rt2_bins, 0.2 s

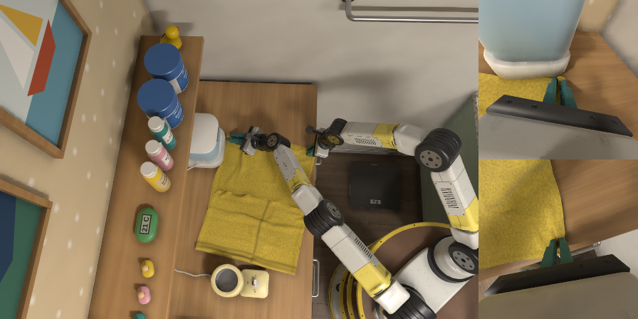R 731 -51 896, 25 19 -95, 62 -79 0, 10. L 995 152 898, 74 33 -59, 41 -91 0, 11. Camera 387 450 2526, 30 -15 -94, -64 -76 -8

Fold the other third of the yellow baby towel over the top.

0 128 128 128 128 128 128 237 128 128 128 128 128 128 230
